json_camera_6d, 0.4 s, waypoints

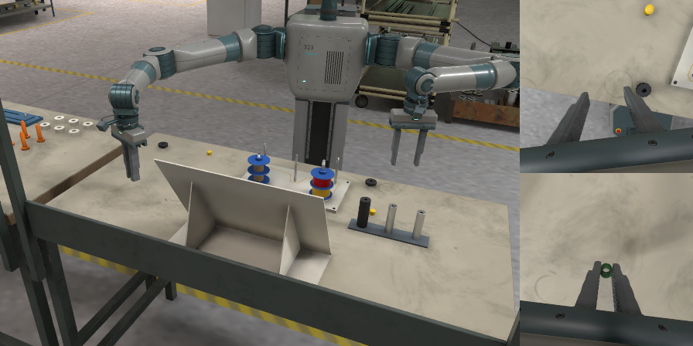R -397 7 1479, -3 88 48, -70 -36 62, 19. L 455 -38 1482, -2 88 48, -100 -4 4, 60. Base. Camera 787, 2 -87 -48
{"right": {"position": [-0.397, 0.007, 1.479], "rotation": [-0.718, 0.316, -0.620, -0.696, -0.362, 0.620], "gripper": 0.019}, "left": {"position": [0.455, -0.038, 1.482], "rotation": [-0.049, 0.482, -0.875, -0.999, -0.038, 0.035], "gripper": 0.060}, "base": [0.000, 0.000, 0.000]}

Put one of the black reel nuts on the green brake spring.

{"right": {"position": [-0.264, -0.013, 1.459], "rotation": [-0.718, 0.325, -0.616, -0.696, -0.359, 0.622], "gripper": 0.013}, "left": {"position": [0.370, -0.011, 1.537], "rotation": [-0.050, 0.482, -0.875, -0.999, -0.043, 0.034], "gripper": 0.060}, "base": [0.000, 0.000, 0.000]}
